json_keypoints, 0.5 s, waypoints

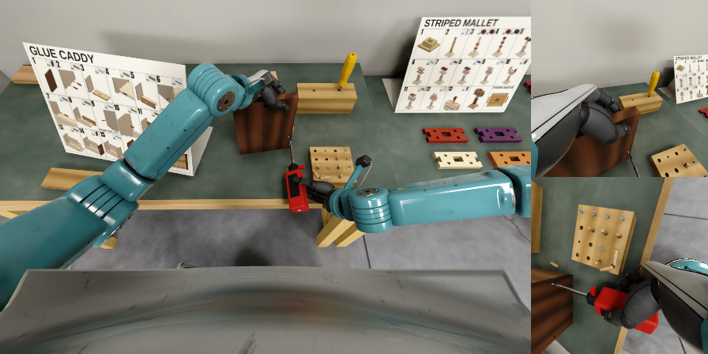R 385 -94 858, 57 76 -31, 5 -41 -91, 36, tips 15 20 124, 20 70 125, 4 71 125. L 544 -47 987, 1 -67 -74, -100 -4 2, 11, tips 17 -35 124, 20 -62 125, 4 -61 125. Base. Head 0 62. Camera 111 0 1409, 47 0 -88, 0 -100 0
{"right": {"points": [317.0, -185.9, 895.3, 383.8, -83.0, 883.2, 386.4, -105.9, 832.2], "thumb": [14.8, 20.0, 124.2], "index": [20.5, 70.3, 125.3], "middle": [3.8, 71.5, 125.2]}, "left": {"points": [542.0, 34.1, 1075.6, 528.0, -47.2, 987.1, 559.0, -45.9, 986.4], "thumb": [16.6, -35.4, 123.5], "index": [20.3, -61.8, 124.7], "middle": [3.5, -61.2, 125.0]}, "base": [0.0, 0.0, 0.000], "head": [-0.001, 1.081]}

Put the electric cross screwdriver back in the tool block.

{"right": {"points": [318.7, -175.2, 913.6, 386.8, -81.2, 876.9, 389.8, -105.4, 843.7], "thumb": [21.3, 53.9, 113.2], "index": [19.6, 46.8, 118.1], "middle": [4.4, 57.6, 120.4]}, "left": {"points": [540.5, 32.3, 1066.9, 529.8, -47.9, 977.8, 549.8, -47.2, 977.0], "thumb": [18.1, -77.4, 98.6], "index": [19.8, -31.9, 109.6], "middle": [5.2, -43.9, 116.8]}, "base": [0.0, 0.1, 0.000]}
